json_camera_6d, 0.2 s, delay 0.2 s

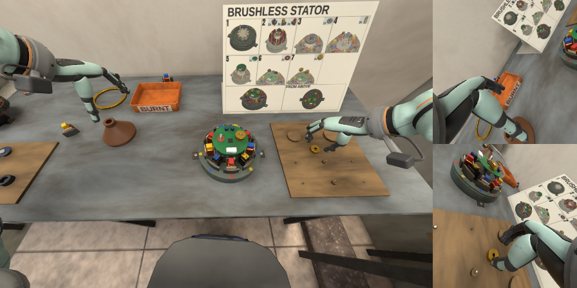R 283 -2 401, 4 54 84, -68 -60 42, 35, tips 13 16 105, 20 63 105, 6 63 105. L -244 -95 336, 2 55 84, -31 80 -52, 81, tips 13 10 103, 18 -89 104, 3 -90 105. Base. Head 3 41. Camera 1231, -2 -54 -84
{"right": {"position": [0.283, -0.002, 0.401], "rotation": [-0.733, 0.587, -0.344, -0.679, -0.605, 0.416], "gripper": 0.035, "thumb": [0.013, 0.016, 0.105], "index": [0.020, 0.063, 0.105], "middle": [0.006, 0.063, 0.105]}, "left": {"position": [-0.244, -0.095, 0.336], "rotation": [0.951, 0.252, -0.182, -0.310, 0.799, -0.515], "gripper": 0.081, "thumb": [0.013, 0.010, 0.103], "index": [0.018, -0.089, 0.104], "middle": [0.003, -0.090, 0.105]}, "base": [0.000, 0.000, 0.000], "head": [0.059, 0.721]}

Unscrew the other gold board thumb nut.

{"right": {"position": [0.230, -0.032, 0.382], "rotation": [-0.967, 0.228, -0.116, -0.254, -0.802, 0.540], "gripper": 0.035, "thumb": [0.013, 0.015, 0.105], "index": [0.020, 0.063, 0.105], "middle": [0.006, 0.064, 0.105]}, "left": {"position": [-0.244, -0.095, 0.337], "rotation": [0.951, 0.251, -0.183, -0.310, 0.799, -0.515], "gripper": 0.081, "thumb": [0.013, 0.010, 0.103], "index": [0.018, -0.089, 0.104], "middle": [0.003, -0.090, 0.105]}, "base": [0.000, 0.000, 0.000], "head": [0.059, 0.722]}
